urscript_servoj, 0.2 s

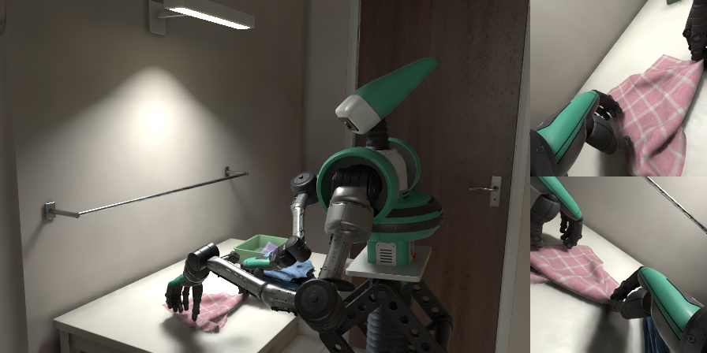R joints 78 3 -116 106 14 -93 123, 387 110 851, 33 8 -94, 95 -5 32, 0, tips 16 41 124, 22 51 126, 7 50 126, -12 47 122, -28 49 109. L joints 1 40 0 109 -128 64 161, 462 291 844, 4 -1 -100, -87 49 -4, 47, tips 15 -16 125, 21 -78 125, 4 -78 126, -13 -78 121, -27 -80 109. Torso joints 295. Base. Camera -242 1321 1414, 42 -90 -15, -91 -42 1
servoj([1.3660, 0.0502, -2.0269, 1.8525, 0.2424, -1.6311, 2.1541]) # right
rq_move(255) # right
set_thumb([0.016, 0.041, 0.124]) # right
set_index([0.022, 0.051, 0.126]) # right
set_middle([0.007, 0.050, 0.126]) # right
set_ring([-0.012, 0.047, 0.122]) # right
set_little([-0.028, 0.049, 0.109]) # right
servoj([0.0206, 0.6903, 0.0057, 1.9050, -2.2270, 1.1245, 2.8065]) # left
rq_move(131) # left
set_thumb([0.015, -0.016, 0.125]) # left
set_index([0.021, -0.078, 0.125]) # left
set_middle([0.004, -0.078, 0.126]) # left
set_ring([-0.013, -0.078, 0.121]) # left
set_little([-0.027, -0.080, 0.109]) # left
set_torso([0.295])
set_base([0.000, 0.000, 0.0000])

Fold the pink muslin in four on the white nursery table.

set_thumb([0.020, 0.079, 0.102]) # right
set_index([0.019, 0.029, 0.114]) # right
set_middle([0.005, 0.038, 0.119]) # right
servoj([0.0173, 0.6828, -0.0002, 1.8907, -2.2324, 1.1096, 2.7953]) # left
set_index([0.021, -0.078, 0.126]) # left
set_middle([0.004, -0.077, 0.126]) # left
set_ring([-0.012, -0.078, 0.121]) # left
set_little([-0.027, -0.081, 0.109]) # left
set_base([0.000, 0.000, 0.0003])
